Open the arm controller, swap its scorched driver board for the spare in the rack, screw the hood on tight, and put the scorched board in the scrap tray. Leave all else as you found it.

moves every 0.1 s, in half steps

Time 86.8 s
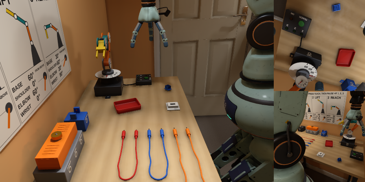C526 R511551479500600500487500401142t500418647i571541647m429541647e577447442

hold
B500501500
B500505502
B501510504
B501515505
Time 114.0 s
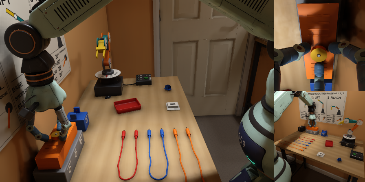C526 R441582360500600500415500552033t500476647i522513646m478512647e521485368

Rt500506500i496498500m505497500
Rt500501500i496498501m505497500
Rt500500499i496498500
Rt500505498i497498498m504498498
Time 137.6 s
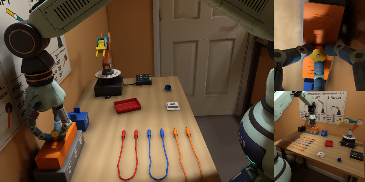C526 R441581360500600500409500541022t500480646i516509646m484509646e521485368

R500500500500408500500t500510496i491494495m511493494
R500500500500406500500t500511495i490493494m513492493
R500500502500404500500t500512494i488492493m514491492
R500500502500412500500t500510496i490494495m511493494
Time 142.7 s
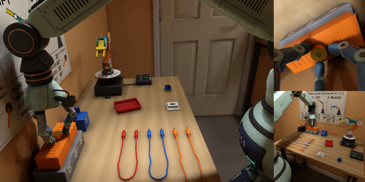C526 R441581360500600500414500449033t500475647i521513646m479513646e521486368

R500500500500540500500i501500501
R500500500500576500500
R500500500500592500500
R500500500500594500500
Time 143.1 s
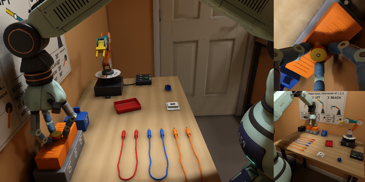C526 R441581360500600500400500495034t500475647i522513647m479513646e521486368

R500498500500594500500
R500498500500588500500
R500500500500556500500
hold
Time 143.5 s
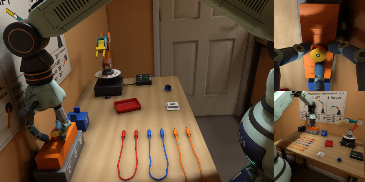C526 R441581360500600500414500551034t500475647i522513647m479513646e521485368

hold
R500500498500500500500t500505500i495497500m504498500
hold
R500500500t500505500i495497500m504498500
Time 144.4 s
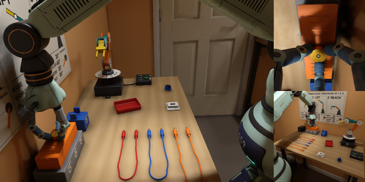C526 R441581360500600500415501552022t500480646i515509646m483510646e521485368

R500500500500494502500
R500500502500460502500
R500500502500424500500
R500500502500410500500i491494495m511494495
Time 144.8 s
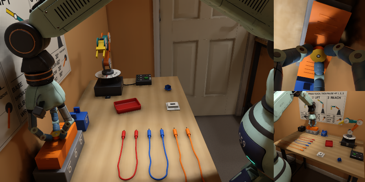C526 R441581360500600499401500517022t500480646i515509646m483510646e521485368

R498500502500404500500t500511495i489493494m512493494
R498500502502404500500t500512495i488492493m514493493
R500500502502412500500t500510496i490494495m511494495
R500500502500446500500t500504499i496498499m503498499
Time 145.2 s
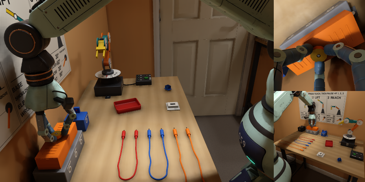C526 R441581360500600500410500457022t500480646i516508646m484510646e521485368

Rt500499500i500501500m498500500
R500500502500496500500t500497500i502502500m496501500
Rt500496500i503502500m496502500
hold
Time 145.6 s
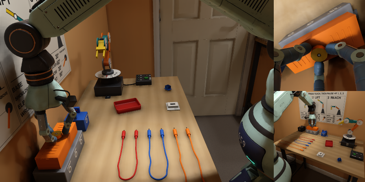C526 R441581360500600500414500449028t500477647i518510646m481511646e521485368

Rt500499500
Ri502502500
Ri502502500
Rt500499500i502502500m499501500
R498500500500506500500
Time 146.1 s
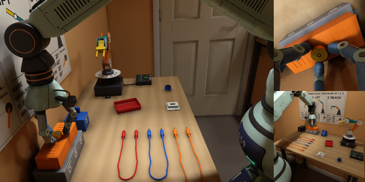C526 R441581360500600500413500450033t500475647i521512647m479512646e521485368

R498500500500540500500
R500500500500576500500
R500500500500592500500i501500500
R500500500500594500500
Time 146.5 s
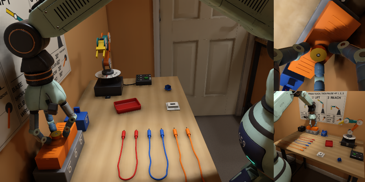C526 R441581360500600500400500504034t500474647i522512647m478513646e521485368

R500500500500594500500
R500500500500588500500
R500500500500554500500
hold
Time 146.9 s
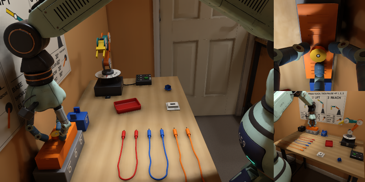C526 R441581360500600500414500552035t500474647i522512647m478513646e521485368

hold
Rt500505500i495498500m504498500
hold
R500498500t500505500i495498500
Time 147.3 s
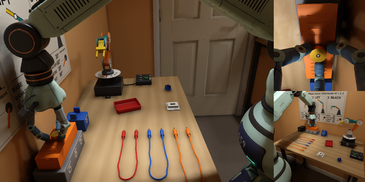C526 R441581360500600500415500552029t500478647i519511647m480511646e521485368

Rt500505500i495497500m504498500
Rt500500499i497498500m503498501
Rt500503499i498498499m501499500
Rt500507497i493495496m506496497
Rt500512495i488493493m511493493
Rt500513494i486492492m513492492
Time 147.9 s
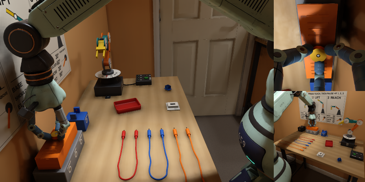C526 R441581360500600500415500552021t500480646i515509646m484509646e521485368

hold
R500500500500494500500t500509496i490494495m509495495
R500500500500460500500
R500500500500424500500
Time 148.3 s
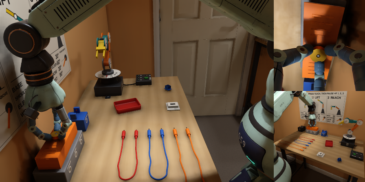C526 R441581360500600500406500533021t500480646i515510646m484510646e521485368

R500500500500410500500t500510496i490493495m510494495
R500500502500406500500t500511496i488492494m512493494
R500500502500406500500t500512495i487491493m513492493
R500500502500412500500t500513494i486490491m514492492
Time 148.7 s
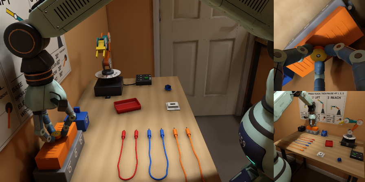C526 R441581359500600500407500464021t500480646i515509646m484510645e521485368

R500500502500446500500
Ri485491492
hold
R498500502500500500500m512491493
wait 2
Rt500510496i489493494m509493495
Rt500503499i496497499m503498499
Rt500499500i501501500m499501500
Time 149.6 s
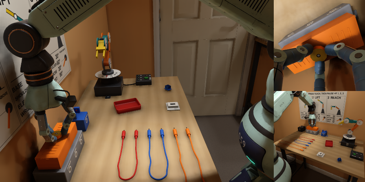C526 R441581360501600500414500449022t500480647i516509647m484510646e521485368

Rt500497500i503502500m497502500
Rt500496500i503502500m496502500
R500500502m497501500
Ri501501500
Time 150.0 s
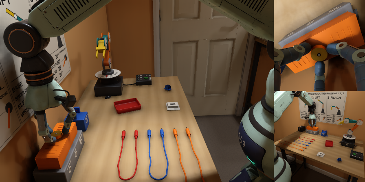C526 R441581360500600500414500449030t500476647i519511647m481512646e521485368

Ri502501500m499500501
Rt500499500i502501500m498501501
Ri502501500
R500500500500506500500
R500500500500540500500m499500500
R500500500500576500500m499500500
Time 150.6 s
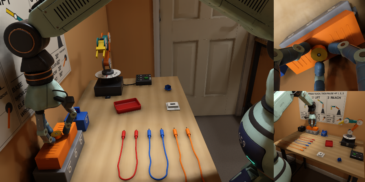C526 R441581360500600500408500461034t500475647i521513647m479513647e521485368

R500500500500592500500
R500500500500594500500
R500500500500594500500
R500500500500588500500
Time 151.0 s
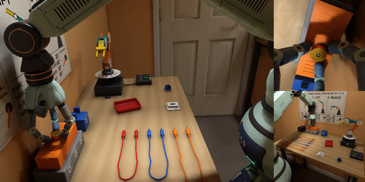C526 R441581360500600500405500530034t500475647i522513647m478513647e521485368

R500500500500556500500
hold
hold
Rt500505500i496497500m504498500
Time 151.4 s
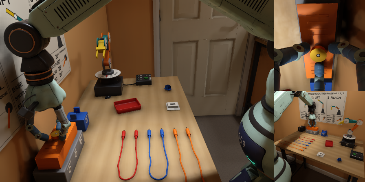C526 R441581360500600500415500552034t500475647i522513647m478513647e521485368

hold
Rt500505500i496497500m504498500
Rt500501500i496498500m504497500
R500502500t500503499i497499499m503498499
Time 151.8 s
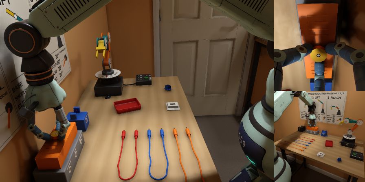C526 R441581360500600500415500552025t500478647i517509647m482510647e521485368

Rt500507497i493497496m507496496
Rt500508497i493496496m507496496
Rt500508497i492495496m508495496
R500500498500494500500t500509496i491495496m510494495
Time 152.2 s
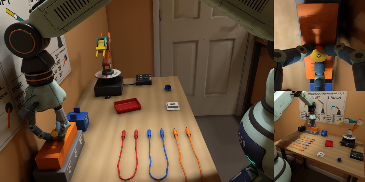C526 R441581360500600500414500552022t500480646i515509646m483510646e521485368

R500500500500460500500
R500500500500424500500i492494496
R500500500500408500500t500509496i492493495
R500500500500406500500t500510496i490492495m512493494
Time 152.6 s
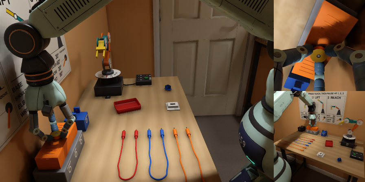C526 R441581360500600500400500498022t500480646i515510645m483510646e521485368

R500500500500406500500t500511495i489491493m514492493
R500498500500412500500t500509496i491493495m511494495
R500498500500444500500t500503499i497498499m504498499
Rt500499500i501501500m499501500
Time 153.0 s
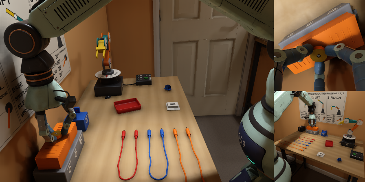C526 R441581360500600500414500450022t500480646i515510646m483510646e521485368

R500500502t500497500i503502500m497502500
Rt500496500i503502500m496502500
hold
Ri502501500
Ri503501500
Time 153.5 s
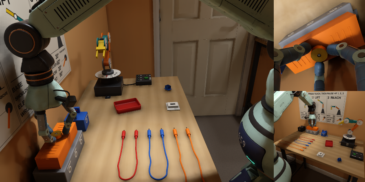C526 R441581360500600500414500450031t500476646i518512646m479512646e521485368

Rt500499500
Rm499500500
R500498500500506500500i502500501
R500498500500540500500
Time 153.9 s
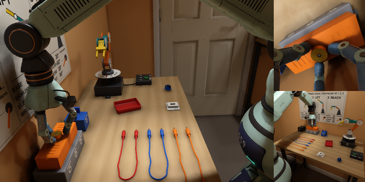C526 R441581360500600500413500451033t500475646i521513646m479512646e521485368

R500500500500576500500
R500500500500592500500
R500500500500592500500
R500500500500592500500
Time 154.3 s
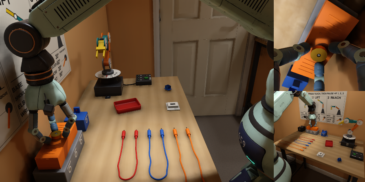C526 R441581360500600500400500504034t500475646i522513647m478512646e521485368

R500500500500588500500
R500500500500556500500
R500500500500518500500
hold
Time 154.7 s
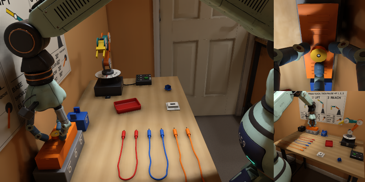C526 R441581360500600500415500552034t500475646i522513647m478512646e521485368

Rt500505500i495497500m504498500
hold
Rt500505500i495497500m504498500
Rt500500499i495498500m504498500
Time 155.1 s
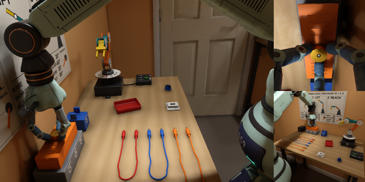C526 R441581360500600500415500552026t500479647i518510647m482510646e521485368

Rt500502499i498499499m502499499
Rt500507498i492496496m507496497
Rt500512495i487492492m513493493
Rt500514494i485491491m515491492
R498500500
Rt500512495
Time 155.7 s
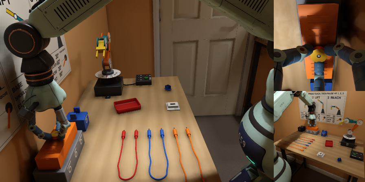C526 R441581360500600500415500552021t500480646i515509646m483509646e521485368

R500500500500494500500
R500500500500460500500i486492493
R500500500500424500500
R500500500500408502500
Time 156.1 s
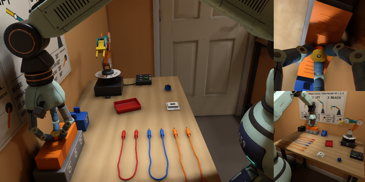C526 R441581360500600500401500516021t500480646i515509646m483509646e521485368

R500500500500406502500
R498500500500406500500
R498500502500412500500
R498498502500446500500
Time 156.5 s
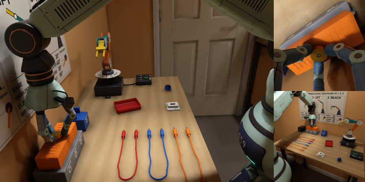C526 R441581360500600500410500456021t500480646i515509646m483508646e521485368

R498496502500482500500i487491492m515494492
hold
hold
R500500500500500500500
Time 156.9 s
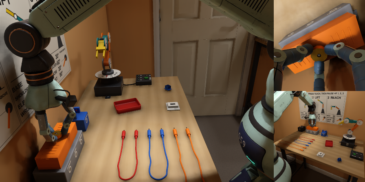C526 R441581360500600500414500449021t500480646i516508646m484509645e521485368

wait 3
Rt500511495i488492493m512494494
Rt500505498i495497498m505497498
R498498500t500499500i501500500m499500500
Rt500497500i502501500m498501500
R500498500t500496500i503502500m497502500
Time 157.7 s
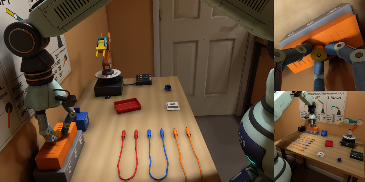C526 R441581360500600500414500449025t500478647i518509647m483509646e521485368

Rm497502500
Rt500499500i503502500
Rt500499500i503502500m498502500
hold
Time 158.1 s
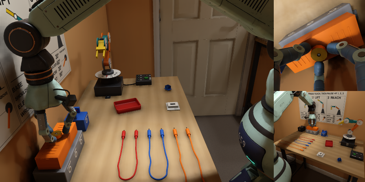C526 R441581360500600500414500449031t500475647i520511646m480511646e521485368

R500502500m498501500
R500502500500504500500m499501501
R500502500500534500500i500501500
R500500500500570500500
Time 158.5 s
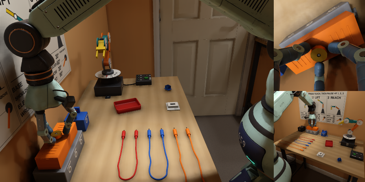C526 R441581360500600500412500453034t500475647i522512646m478513646e521485368

R500500500500590500500
R500500500500594500500
R500500500500594500500
R500500500500592500500
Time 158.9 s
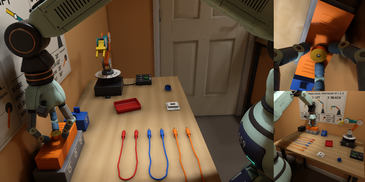C526 R441581360500600500404500527034t500475647i522513646m478513647e521485368

R500500500500562500500
R500500500500524500500
hold
Rt500503500i497498500m503498500
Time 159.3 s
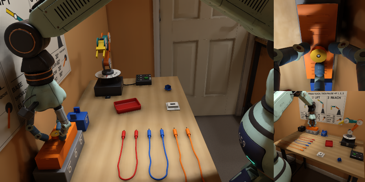C526 R441581360500600500415500553034t500475647i522513646m478513647e521485368

Rt500505500i496498500m505497500
Ri496498500m505497500
Rt500505500i496497500m505497500
Rt500501500i499499500m502499499
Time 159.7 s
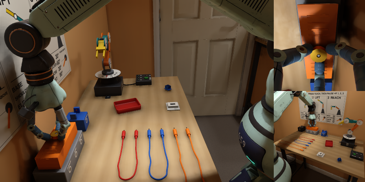C526 R441581360500600500415500552024t500480647i517510647m483510647e521485368

Rt500505498i494497497m507496496
Rt500507497i492495496m509494495
Rt500508497i491495496m510494495
R500500500500498500500t500508496i491495495m511493494
R500500500500468500500
R500498500500430500500
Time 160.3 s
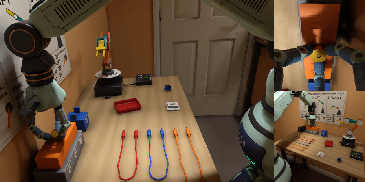C526 R441581360500600500410500544022t500480646i516510645m484510646e521485368

R500498500500410500500m510494495
R500498500500404500500t500509496i490493495m512493494
R500498500500406500500t500511495i489493494m514492493
R500498500500408500500t500510496i490493495m512493494
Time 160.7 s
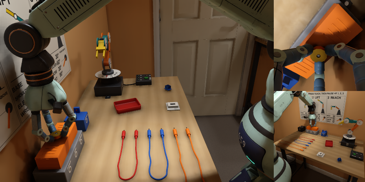C526 R441581360500600500403500475021t500480646i516509645m484509646e521485368

R500498500500438500500t500504498i496497498m505497498
R500498500500476500500t500499500i500501500m499500500
Rt500497500i502502500m497501500
Rt500496500i503502500m496502500
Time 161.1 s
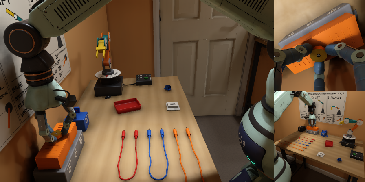C526 R441581360500600500414500449025t500478646i517510646m483510646e521485368

hold
Rm497502500
Ri502501500
Rt500499500m498501500
Ri502501500
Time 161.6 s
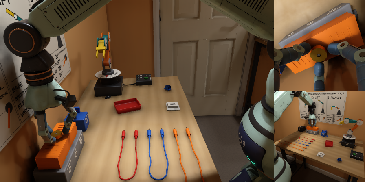C526 R441581360500600500414500450032t500475646i520512646m479512646e521485368

R500500502500502500500i502501501
R500500502500532500500
R500500500500570500500
R500500498500590500500
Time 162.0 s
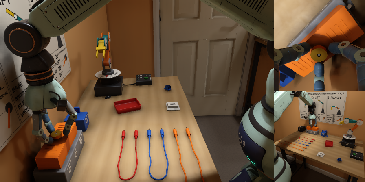C526 R441581360500600500402500482035t500475646i522513647m478513646e521485368

R500500500500594500500
R500500500500594500500
R500500500500592500500
R500500500500562500500
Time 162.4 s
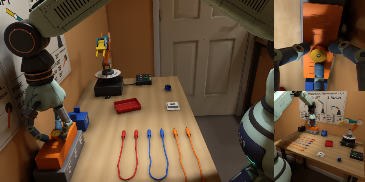C526 R441581360500600500412500548035t500475646i522513647m478513646e521485368

hold
R500500500500504500500
Rt500503500i497498500m503499500
Rt500504500i496497500m504498500
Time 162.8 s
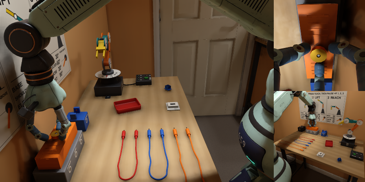C526 R441581360500600500415500553032t500476646i521512647m479512646e521485368

Ri496497500
Rt500504500i496497500m504498500
Rt500504500i496498500m504497500
Rt500501500i498499499m501499499
Rt500503498i495497497m506496497
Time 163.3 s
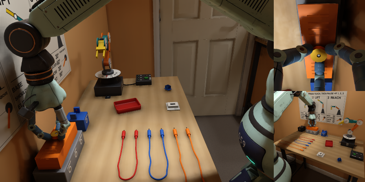C526 R441581360500600500415500552024t500479646i516509646m482511646e521485368

Rt500507497i491495495m510494495
Rt500508496i490494495m511493494
hold
R500500500500498500500i491495496
R500500500500468500500
R500500500500430500500
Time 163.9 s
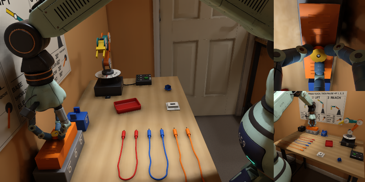C526 R441581360500600500413500549022t500480646i515509646m483510646e521485368

R500500500500410500500
R500500500500406500500t500509496i491493495m512494494
R500500500500406500500t500510496i489492494m513493494
R500500502500408500500t500512495i488491493m515492493
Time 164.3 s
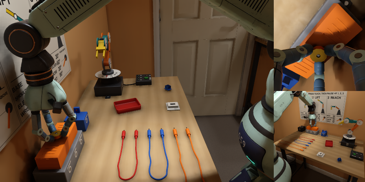C526 R441581360500600500403500475021t500480646i515509646m483510646e521485368

R500498502500438500500
R500496502500474500500i487492493m514492493
hold
hold
